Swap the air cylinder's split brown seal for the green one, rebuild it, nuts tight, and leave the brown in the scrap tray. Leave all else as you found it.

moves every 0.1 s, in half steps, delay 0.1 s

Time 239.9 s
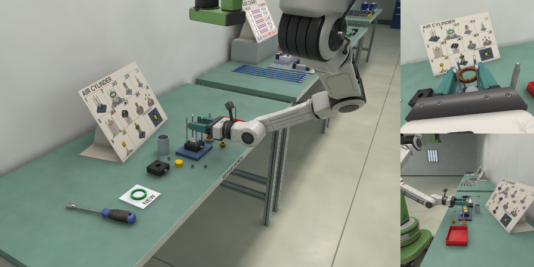C527 R489638547414505550550500587050e602589491

R500424500
R505420504499500498500
R517430523497500495500
R532454542493500488500
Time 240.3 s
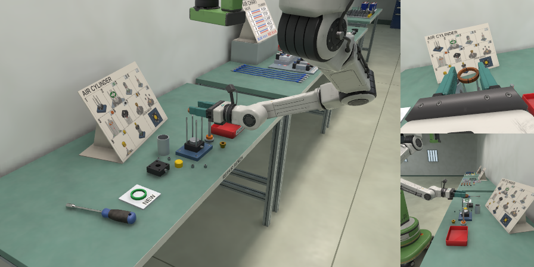C527 R490623548414507550550500587050e609583490

R547496563489498483500
R558532575486498478500
R565552583487500475500
R565556583487500475500
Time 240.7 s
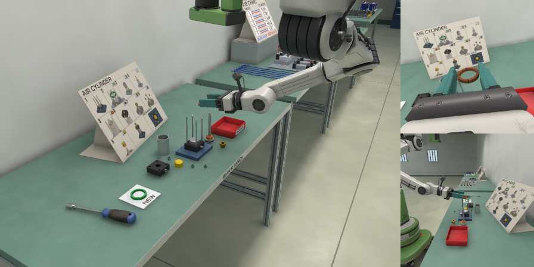C527 R500624562415522548549500587050e610564501

R565558583487500475500
R565556583487500475500e433440554
R565556583487500475500e434462542
R566558581487500475500e426482540
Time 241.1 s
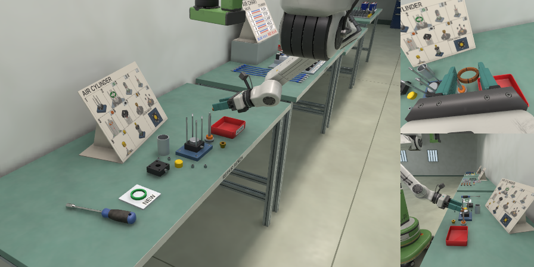C527 R515637582421542544548500588050e595547517

R556564572488500477500e427510532
R547566559490500481500e436534520
R530560534493502488500
R514546513
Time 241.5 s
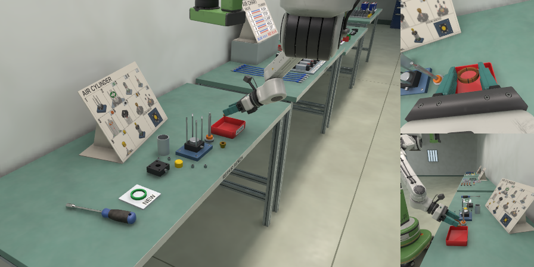C527 R525648594426555540548500588050e583549521

R503526501
R502510499
hold
hold
hold
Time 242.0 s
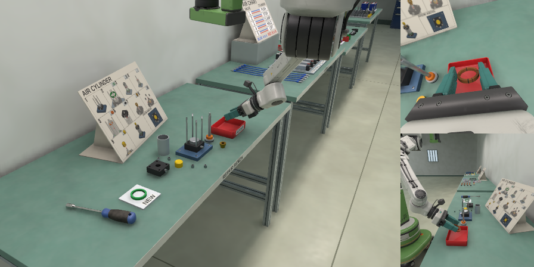C527 R526653594427556540548500587050e580554521

R489514506
R481530510500502500500
R479548511500504500500
R489554508
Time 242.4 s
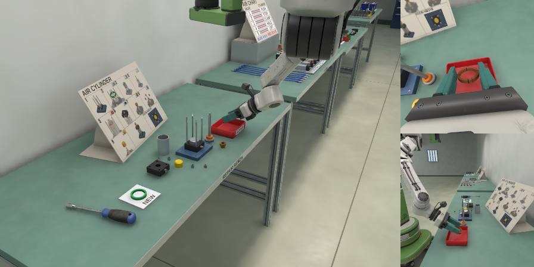C527 R523659596428556541549500587050e575561521

R496546502
R504530498
R507518496
R507516496
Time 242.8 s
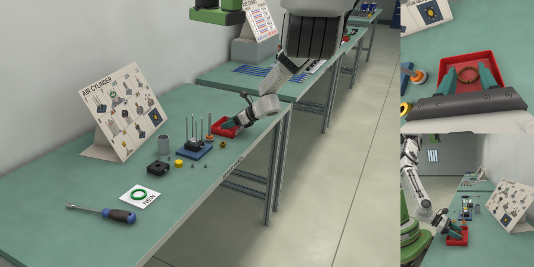C527 R523665596428556542550500587050e570568519

R504510498
hold
hold
R500500500499500498510
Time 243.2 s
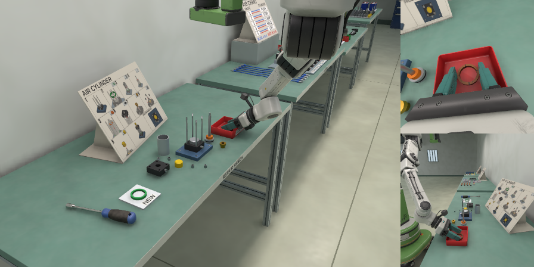C527 R523667596428555542550500587050e570571518

R499500498499500498508
hold
hold
R502500499
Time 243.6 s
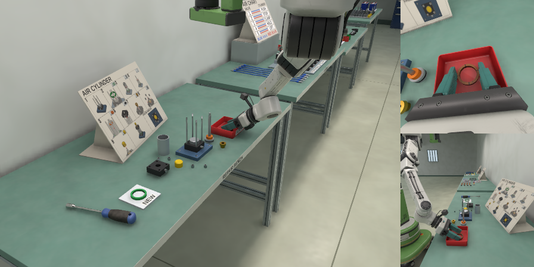C527 R523667596428556542550500587051e570570518

hold
hold
R500498500
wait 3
R500476500
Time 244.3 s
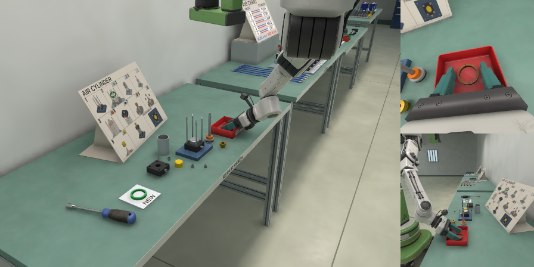C527 R523667596428556541550500587058e570570518

R498450501
R500416500501500502500
R495398491
R491388482501496502500
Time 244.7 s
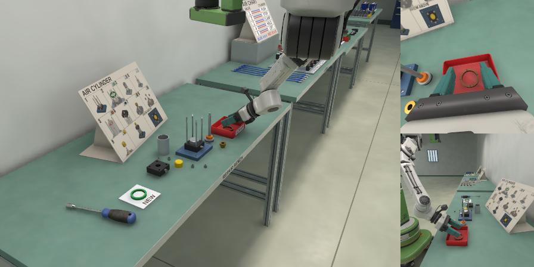C527 R523655596428556542550500586058e579554521

R480392467501492502504
R467404447500488504500
R457420428501484506500e542430489
R446444411503480505500e542458485
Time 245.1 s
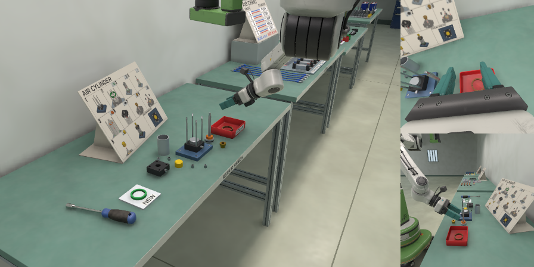C527 R519636589426554539546500589058e585538521

R439464403504478507500
R436482398502478508500
R437496395500478509500
R437502395502476508500
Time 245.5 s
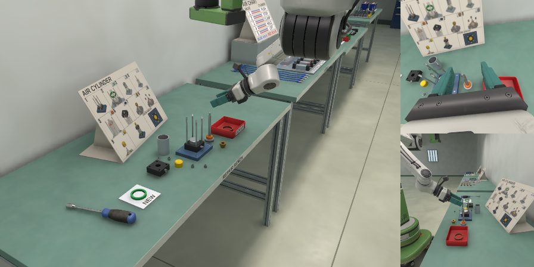C527 R508628570419550529534500594062e593532518

R438502397502476508500
R437502395502478508500
R439504394500478509500
R439504394500478509500e497538499
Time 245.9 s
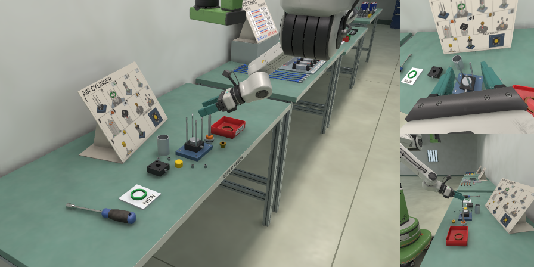C527 R495628548412545516518500598062e595537518

R440504396500476509500e493542499
R439504394500478509500e483544502
R440502396500478509500e480540504
R439504394499478507500e473542505
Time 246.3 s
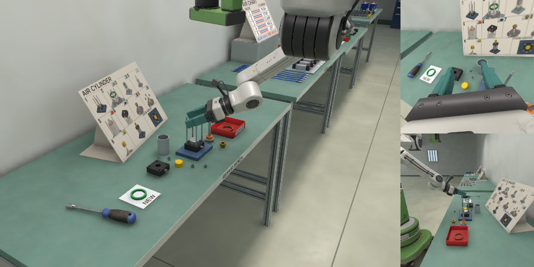C527 R482629526408540502502500600062e593546517

R440502396499478507500
R442504395499478507500
R443508397499478507500
R444518399498478508500
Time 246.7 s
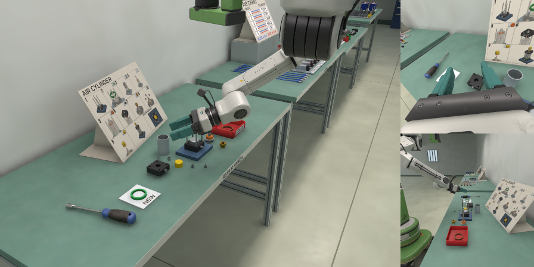C527 R470630504407535487486500599062e587555518

R445530402498480508500
R451554413498482505500e441572491
R460574429498484505500
R473588449497490504500
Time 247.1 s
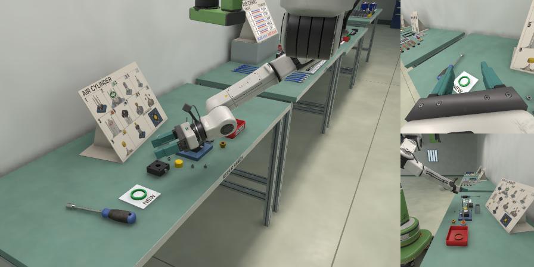C527 R458637484408529473472500596062e575568518

R483592468499494503500e445556482
R492574486e458540484
R498550496e476526488
R502522499e494514492
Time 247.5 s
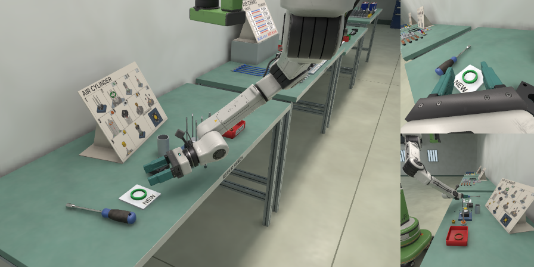C527 R454654476409527468467500594062e564580514

R502508499e499504498
R500500500
hold
hold
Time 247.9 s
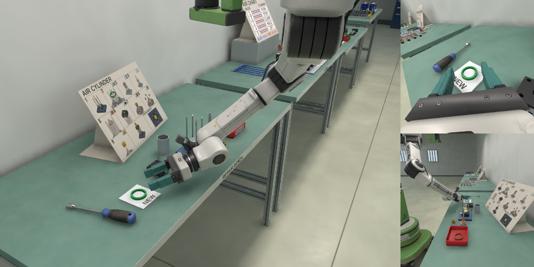C527 R454657476409527468467500594062e563582513

hold
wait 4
R486510496
R475522491
R467530486
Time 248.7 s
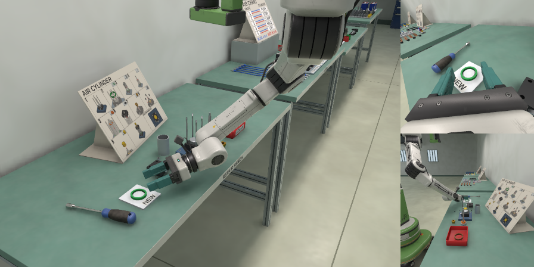C527 R452659476409527468467500594062e562582513

R469530489
R475528491
R484522495
R494512497
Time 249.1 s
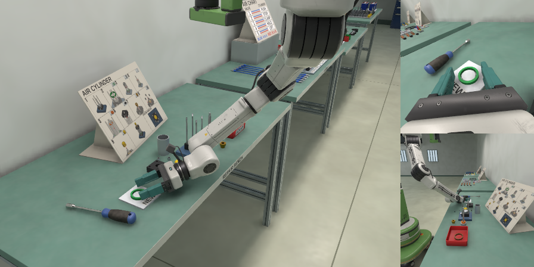C527 R446666473409527468467500594062e554588510

hold
R500500500
R500500500500500500497
hold
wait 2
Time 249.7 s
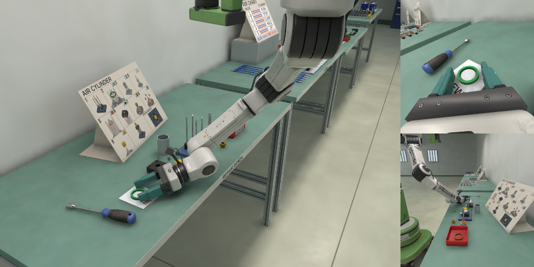C527 R446666473409527468467500594059e553589509

R500498500500500500497
hold
R500500500500500500497
R500500500
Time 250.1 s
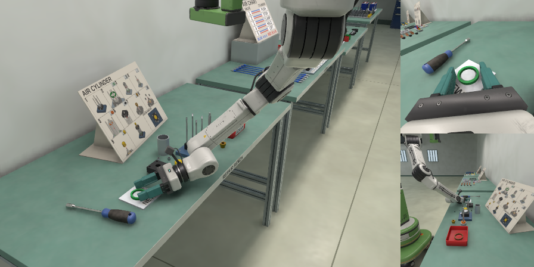C527 R446666473409527468467500594056e553589509

R500500500500500500497
hold
R500498500500500500497
hold
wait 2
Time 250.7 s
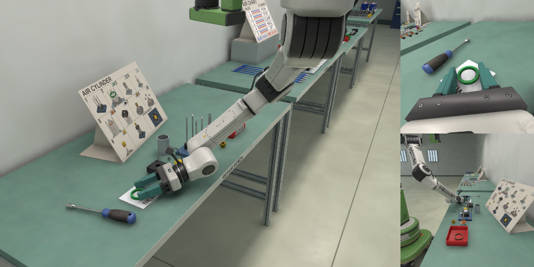C527 R446666473409527468467500594050e553589509

R500482500
R501460502e521480514
R507430512500504500500e541468521
R516412526501508502500e560460523
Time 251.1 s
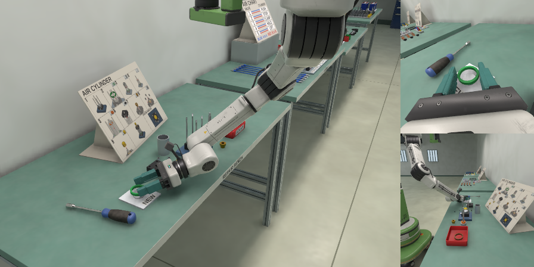C527 R446661474409527468467500594050e555587511

R529414550500516504500e581466511
R542432575497524506500e596480494
R551450591498530508500e601494478
R556460597498532510500
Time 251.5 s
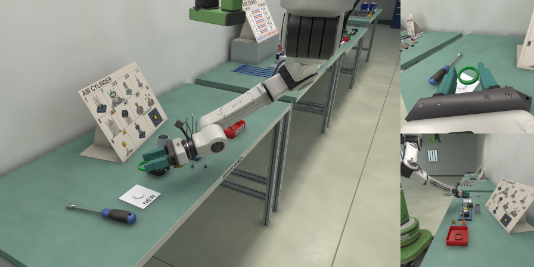C527 R453645486405524481480500598050e571580513

R557464599498534510500
R558466600500534509500
R558466600500534509500
R558464600501534511500
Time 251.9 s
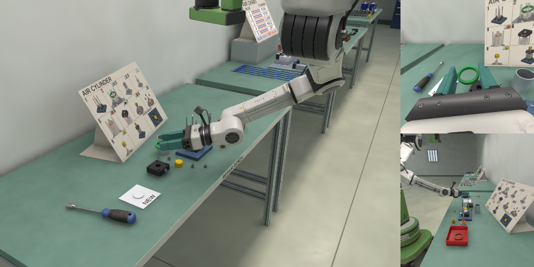C527 R465637507402518505505500600050e590580506

R560464600501534511500
R560466600503534510500e554518448
R561466601503534510500e546522446
R561466597502534508500
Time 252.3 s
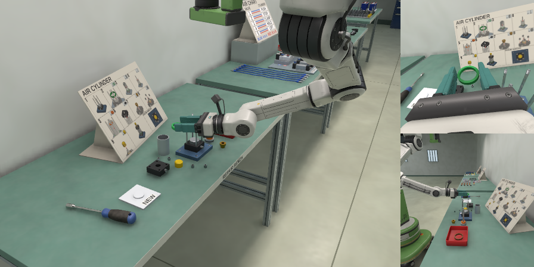C527 R477630528405511529529500596050e603582496

R557468590502530508500
R549476578504526507500
R533494553503518505500
R516512526501510502500
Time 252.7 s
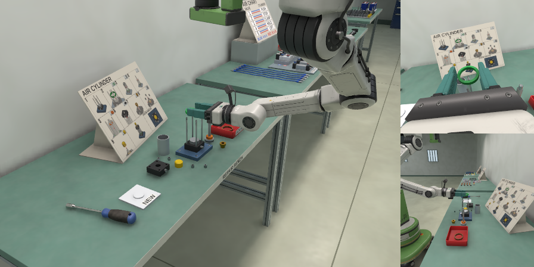C527 R489625546412505548548500588050e609586487

R506514511
R501506502500502500500
hold
hold
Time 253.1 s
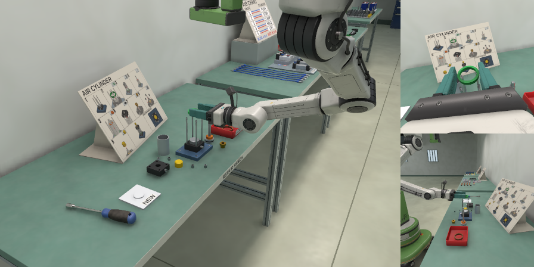C527 R489626547413505550550500587050e608588486

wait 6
R500510500
R501522502
R498528501
R500528500
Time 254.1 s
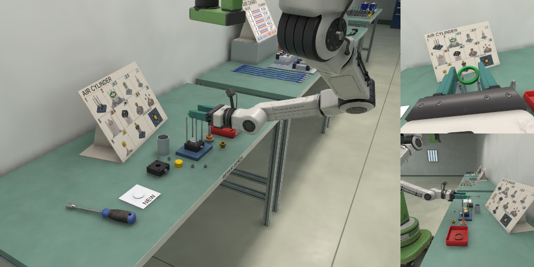C527 R489629548414505550550500587050e607589487

R499524498
R500518500
R500510500
hold
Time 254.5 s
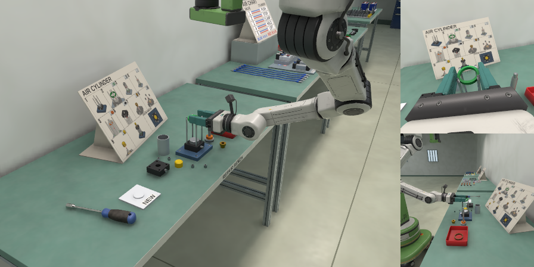C527 R489634548413505550550500587050e605590487

hold
hold
R500516500
R500538500e484518495
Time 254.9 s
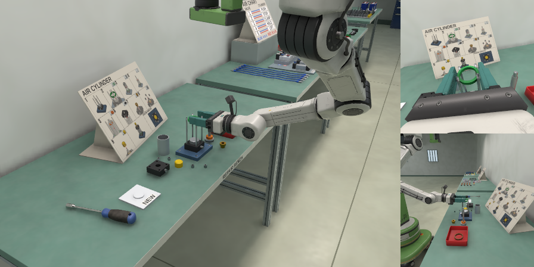C527 R489634548414505550550500587050e605590487

R500560500
R500570500
R500564500
R500548500
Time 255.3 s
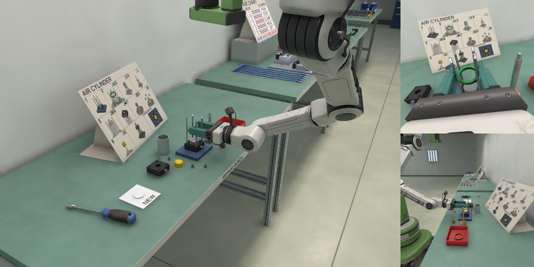C527 R489647548413505550550500587050e600594487

R500532500
R500522500
R500518500
R500518500
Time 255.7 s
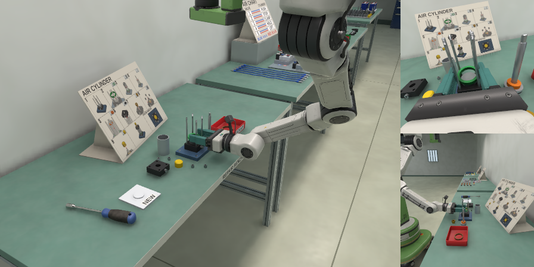C527 R489654548413505550550500587050e596597487

R500518500
R500514500
R500508500
hold
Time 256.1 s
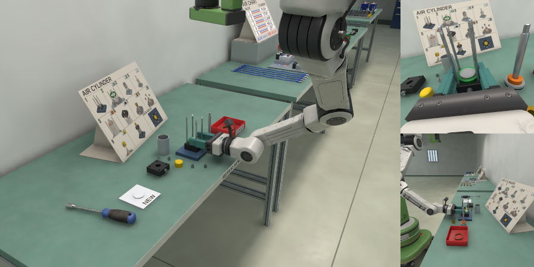C527 R489657548413505550550500587050e594598488

hold
R502502499500500500509
hold
hold
hold
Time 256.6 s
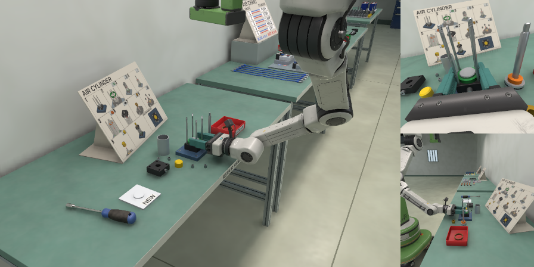C527 R489657548413505550550500587050e594598488

R500498500
hold
hold
hold
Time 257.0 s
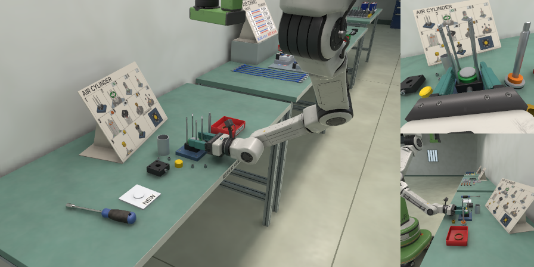C527 R489657547413505550550500587059e594598488

R500478500
R500454500
R500424500
R500404500e550470492
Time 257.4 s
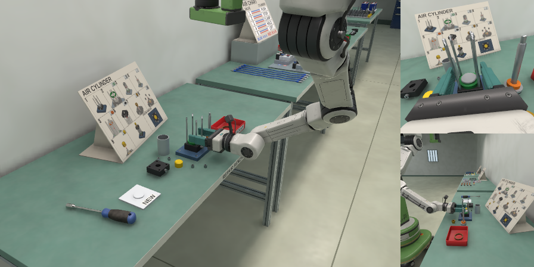C527 R489651548413505550550500587059e596596488

R500390500
R500390500
R493398508501498493500
R485416519499498485500
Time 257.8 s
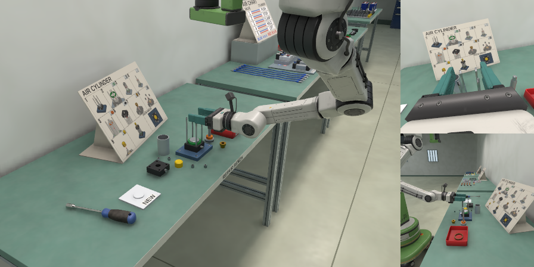C527 R489629548414506550550500587059e606590486

R471452536494498476500
R461492550488500468500
R453526561481504460500
R450542563476506456500e426482569
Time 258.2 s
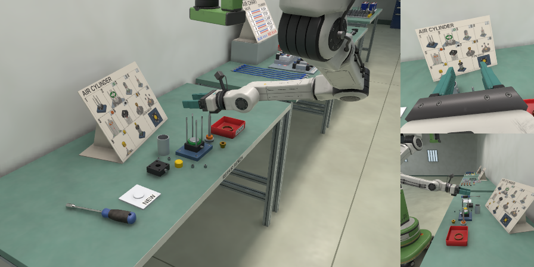C527 R483622556416526548549495587059e606582494

R448548555476506454500
R448546548476506454500
R450542529476506454500
R451536510476504454500
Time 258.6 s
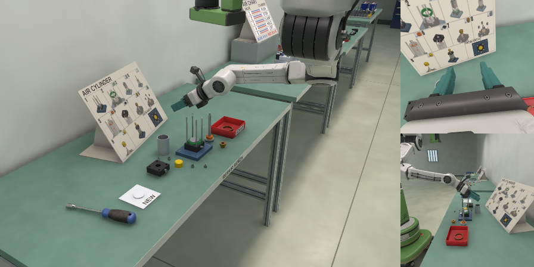C527 R472631567432559544550494586059e588576509

R455528488476504454500
R461518469474502455500e399444545
R467510447474498455500
R476502434472496456500
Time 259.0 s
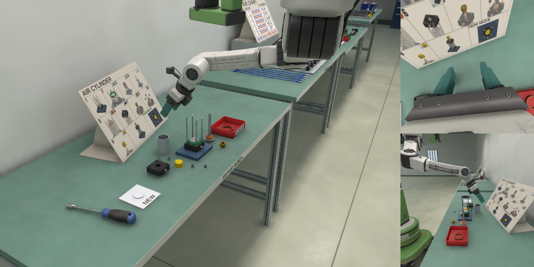C527 R462637562459587529549494587059e562564522

R485504424470494457500
R492510425471496459500
R497530438472502460500
R501546454475508466500
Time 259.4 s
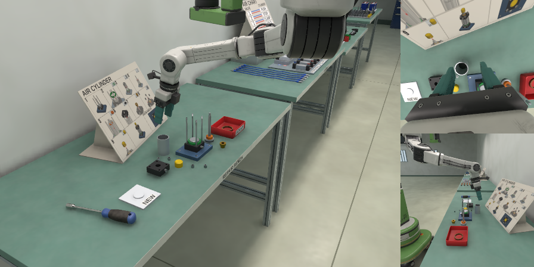C527 R460638548483598512546497589059e549559523

R502548474480510475500
R503536489490508485500
R503518496496504493500
R502506499
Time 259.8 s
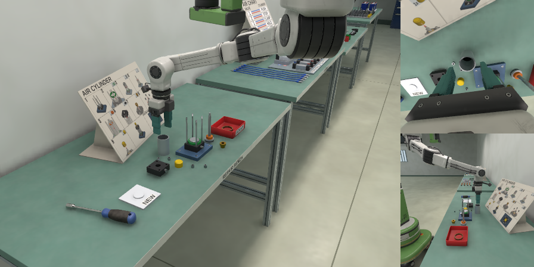C527 R460647544500600500551500586059e536562521

hold
hold
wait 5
R500514500
R500530500
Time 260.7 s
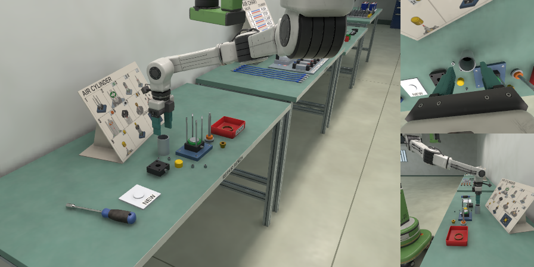C527 R460647544500600500551500586059e535563521

R500546500
R500550500
R500542500
R500530500
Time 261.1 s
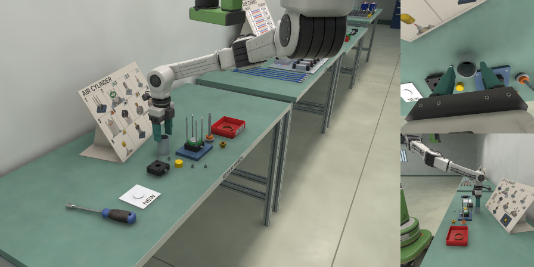C527 R460656544500600500551500586059e533567518

R500514500
R500506500
R500500500
R500500500500500500460
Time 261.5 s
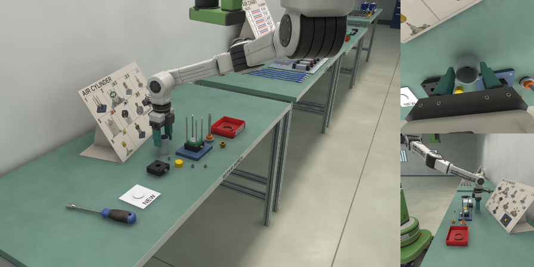C527 R460660544500600500551500586059e531569517

R500498500500500500460
R500498500500500500460
R502498499500500500460
R502500499500500500460
